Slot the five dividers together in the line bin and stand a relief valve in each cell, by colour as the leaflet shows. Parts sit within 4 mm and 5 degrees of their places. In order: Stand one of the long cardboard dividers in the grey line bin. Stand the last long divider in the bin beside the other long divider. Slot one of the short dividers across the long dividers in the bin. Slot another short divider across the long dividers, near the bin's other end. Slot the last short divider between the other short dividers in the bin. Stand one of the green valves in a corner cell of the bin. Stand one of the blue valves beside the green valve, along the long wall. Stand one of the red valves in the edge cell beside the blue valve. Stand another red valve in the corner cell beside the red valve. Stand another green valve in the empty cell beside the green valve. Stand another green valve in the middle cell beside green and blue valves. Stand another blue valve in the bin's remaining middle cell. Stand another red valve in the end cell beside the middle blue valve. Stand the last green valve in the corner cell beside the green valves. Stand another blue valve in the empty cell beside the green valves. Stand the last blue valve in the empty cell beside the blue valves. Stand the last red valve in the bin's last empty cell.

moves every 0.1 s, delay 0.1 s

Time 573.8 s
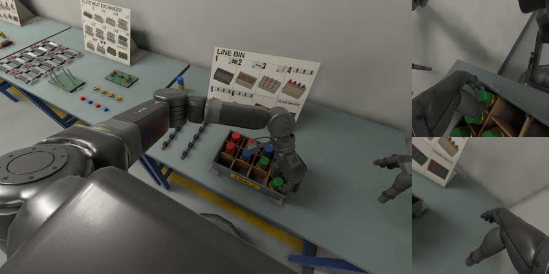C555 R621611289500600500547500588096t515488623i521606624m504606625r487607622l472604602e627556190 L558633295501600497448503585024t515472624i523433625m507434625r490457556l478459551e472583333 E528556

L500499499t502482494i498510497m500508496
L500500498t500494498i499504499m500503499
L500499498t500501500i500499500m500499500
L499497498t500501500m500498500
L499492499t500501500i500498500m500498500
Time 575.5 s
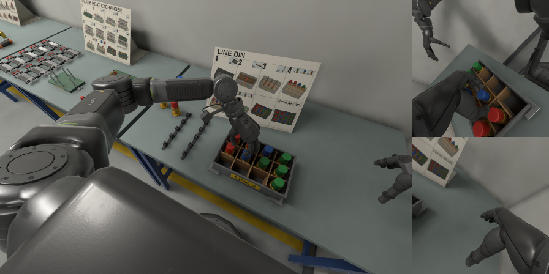C555 R621611288500600500547500588096t515488623i521606624m504606625r487607622l472604602e627556190 L524624327502600498423502564042t515482624i523425625m507425625r490459565l479461559e428575337 E528556

L454498543500488501500e461487490
L454499542500488500500r500500501e464486489
L454499542501489500500
L454499541501489501500
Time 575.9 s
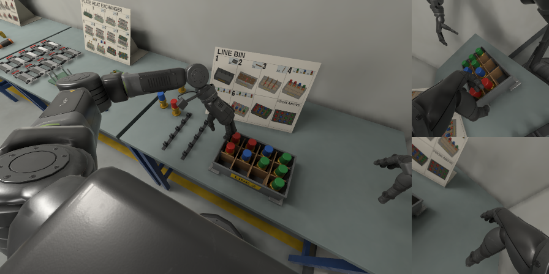C555 R621611288500600500547500588096t515488623i521606624m504606625r487607622l472604602e628556190 L506623344502600498414502551042t515482624i523425625m507425625r491459566l479461559e413570332 E528556

L454498541500488501500
L455498541500488501500
L454498542500489500500
L455499542501489500500
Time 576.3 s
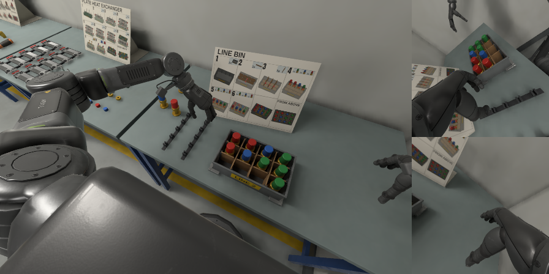C555 R621611288500600500547500588096t515488623i521606624m504606625r487607622l472604602e628556190 L488623361501600499407501537042t515482624i523425625m507425625r491459566l479461559e405567328 E528556

L454499543501488501500
L454499542500488501500e493492497
L455498541500489501500
L455497541501489501500
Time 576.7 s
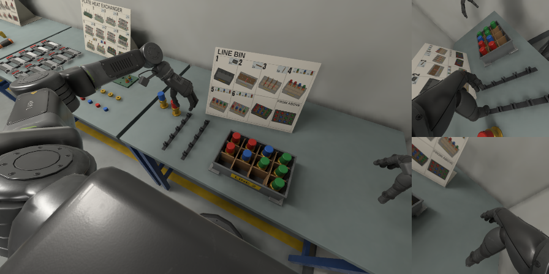C555 R621611288500600500547500588096t515488623i521606624m504606625r487607622l472604602e628556190 L471623378501600499402501522042t515482624i523425625m507425625r491459566l479461559e402565326 E528556

L454498542501488501500
L455499541501488501500
L457500540500489500500
L465502534500491500500
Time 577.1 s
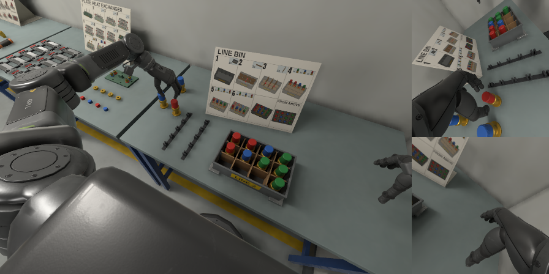C555 R621610288500600500547500588096t515488623i521606624m504606625r487607622l472604602e628556189 L453622394501600500400501506042t515482624i523425625m507425625r491459566l479461559e405565329 E528556

L473504526501492501500
L485507515
L494508506501498501500
L500506500
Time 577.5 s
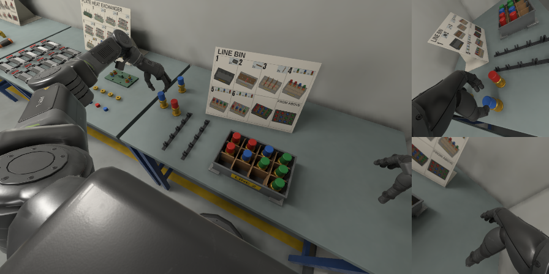C555 R621610288500600500547500588096t515488623i521606624m504606625r487607622l472604602e628556189 L443625404501600500400501497042t515482624i523425625m507425625r491459566l479461559e411566332 E528556

L500502499
hold
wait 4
L501499498
hold
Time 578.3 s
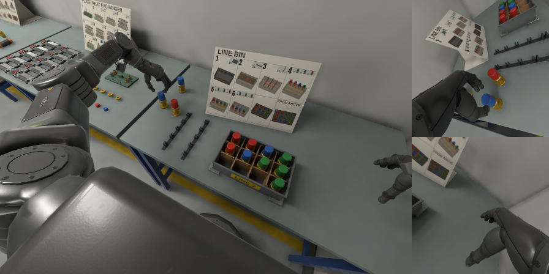C555 R621610288500600500547500588096t515488623i521606624m504606625r487607622l472604602e628556189 L443626404500600500400500497042t515482624i523425625m507425625r491459566l479461559e411567332 E528556

L501498499
hold
hold
hold
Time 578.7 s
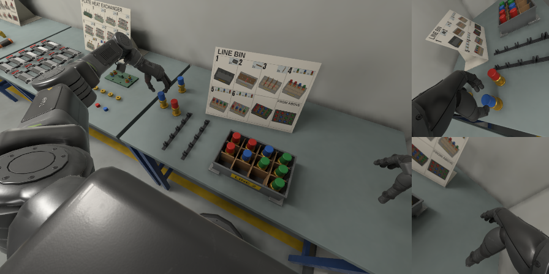C555 R621610288500600500547500588096t515488623i521606624m504606625r487607622l472604602e628556189 L444626404500600500400500497042t515482624i523425625m507425625r491459566l479461559e411567332 E528556

L500506501
L500514503
L500518503
L500518502
L500515500
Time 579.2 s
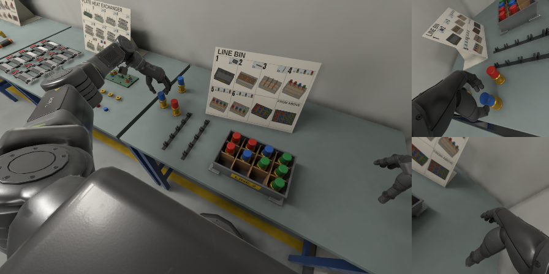C555 R621610288500600500547500588096t515488623i521606624m504606625r487607622l472604602e628556189 L444631405500600500400500497042t515482624i523425625m507425625r491459566l479461559e415569333 E528556

L500511498
L500505498
hold
hold
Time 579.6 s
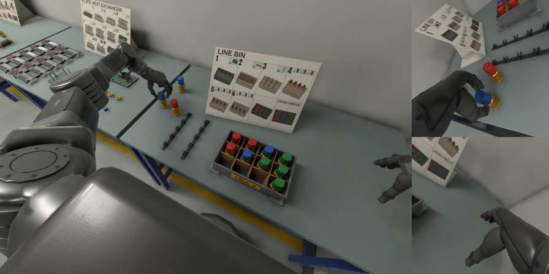C555 R621610288500600500547500588096t515488623i521606624m504606625r487607622l472604602e628556189 L444636405500600500400500497042t515482624i523425625m507425625r491459566l479461559e417571333 E528556

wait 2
Lt500495500i500505500m500504500
Lt500489500i500510500m500510500
Lt500492501i500508501m500508501
Lt501493499i500502500m500502500r500500499
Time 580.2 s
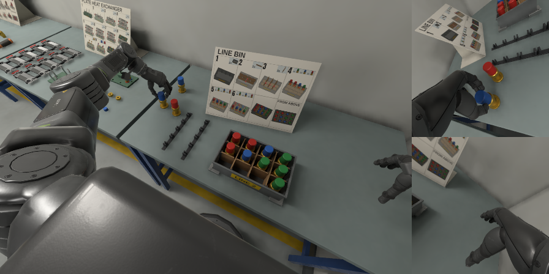C555 R621610288500600500547500588096t515488623i521606624m504606625r487607622l472604602e628556189 L444636405500600500400500497028t515475625i524433626m507433625r491459566l479461559e416571333 E528556

Lt502484495i499505498m499504498r500500497l500500498
Lt503473490i499511496m499509495
Lt503474490i498513495m499511494r499500497l501500497
Lt502472490i498518495m500515494r499500497
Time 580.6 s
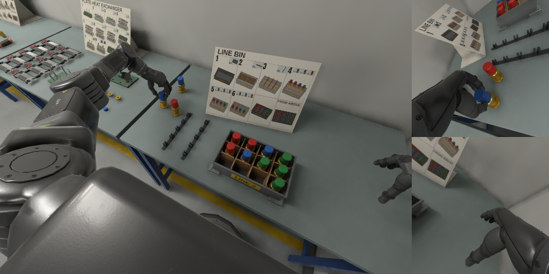C555 R621610288500600500547500588096t515488623i521606624m504606625r487607622l472604602e628556189 L444636405500600500400500497024t515471623i524432625m506432624r490460563l479461557e416571333 E528556

L500495499t502473490r500500497l501500498
L500489499r500500497l500500498
L501478499i498516495m499514495l500500498e490487499
L502467498500501500500t503474490i498515495m499513495r500499497l500500498
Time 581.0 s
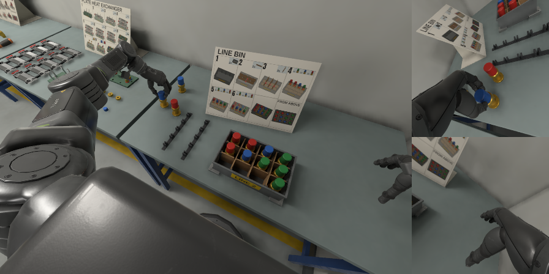C555 R621610288500600500547500588096t515488623i521606624m504606625r487607622l472604602e628556189 L444632405500600500400500497024t515472624i524433625m506433624r490460560l479461554e415569333 E528556

L504456494500502500500t503475491i498514495m499512495l500499498
L509448489500503500500t502476492i498513496m500511496r500499498l500499498
L517446481500504500500t502477492r500499498
L526451473500504500500l500499499
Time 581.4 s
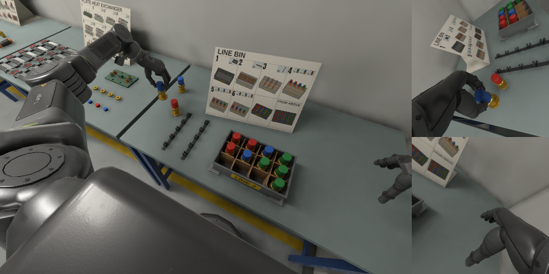C555 R621610288500600500547500588096t515488623i521606624m504606625r487607622l472604602e628556189 L447614401500600500400500501024t515472624i524433625m506433624r490459557l479460552e407562330 E528556

L533463465499505500500t502478493i498512496r499499499
L538475460499504499500m500510496r499499499l500499499
L542487457499504499500
L543495456500504499500t502478493e488496491
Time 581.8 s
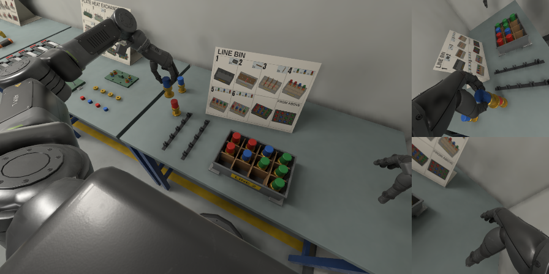C555 R621611288500600500547500588096t515488623i521606624m504606625r487607622l472604602e628556189 L461604387500600500400500506024t515472624i524433625m507433624r490458556l478458551e400559326 E528556

L543500456500504499500e492496494
L543501456500504499500t503477492r500499500
L544501456499504500500
L544502456499503500500
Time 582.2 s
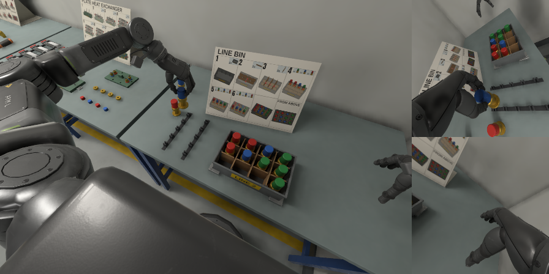C555 R621610288500600500547500588096t515488623i521606624m504606625r487607622l472604602e628556190 L478604370500600500401500512024t515472624i524433625m507433624r490457556l478458551e398558325 E528556

L543501456500503499500t503475491i498513496m499511496
L543501456500504499500
L541500457500504500500
L541500456500504500500
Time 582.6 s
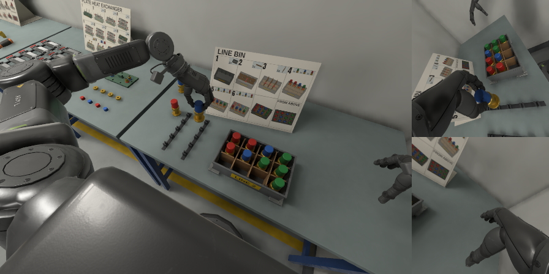C555 R621610288500600500547500588096t515488623i521606624m504606625r487607622l472604602e628556190 L495606353500600500401500517024t515472624i524433625m506433624r490457556l478458551e402561328 E528556

L542500455500503499500e523505514
L542501456500503499500e525505515
L542502456500504499500
L542501456500504500500
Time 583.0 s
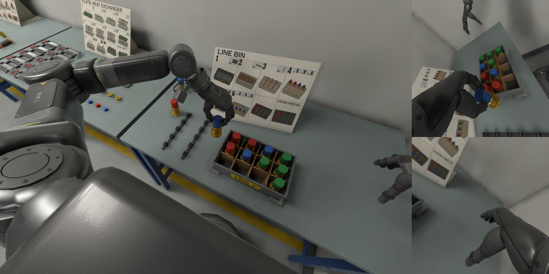C555 R621611288500600500547500588096t515488623i521606624m504606625r487607622l472604602e628556190 L512607335500600500402500521024t515472624i524433625m506433624r490457556l478458551e412564333 E528556

L542500457500504500500
L542500457500503500500
L542501456500504499500
L542501456500504499500e552508511
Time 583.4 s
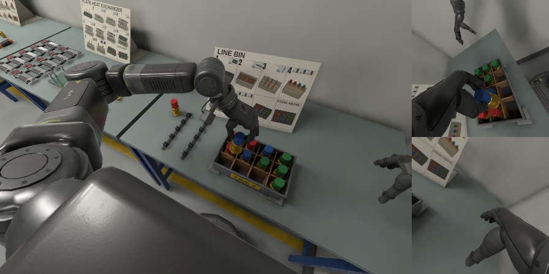C555 R621611288500600500547500588096t515488623i521606624m504606625r487607622l472604602e628556190 L528608319500600500403500526024t515472624i524433625m506433625r490457556l478458551e430568339 E528556

L539502458500503499500
L535503463500503500500
L526505471
L515507482500502499500
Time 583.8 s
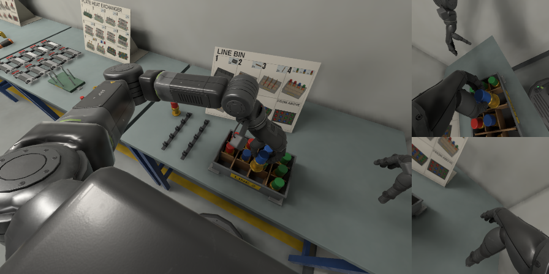C555 R621611289500600500547500588096t515488623i521606624m504606625r487607622l472604602e627556190 L542609304499600500405499530024t515472624i524433625m506433625r490457556l478458551e448571341 E528556

L506508492
L501508498
L499506499500500500500
L499503499
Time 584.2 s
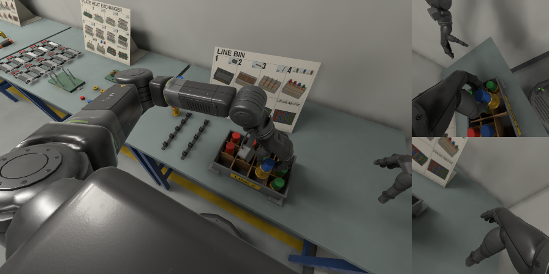C555 R621610289500600500547500588096t515488623i521606624m504606625r487607622l472604602e627556190 L545613302500600500405500531024t515472624i524433625m506433625r490457556l478458551e450574341 E528556

hold
hold
L498498500
hold
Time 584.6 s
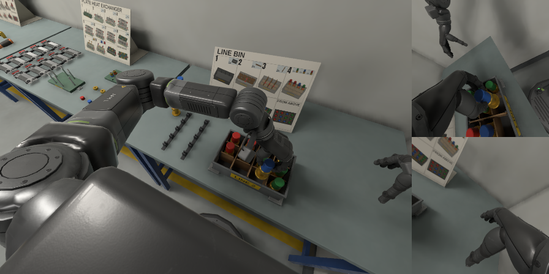C555 R621610289500600500547500588096t515488623i521606624m504606625r487607622l472604602e627556190 L545613302500600500405500531024t515472624i524433625m506433625r490457556l478458551e450574341 E528556

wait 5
L498499500
hold
hold
hold
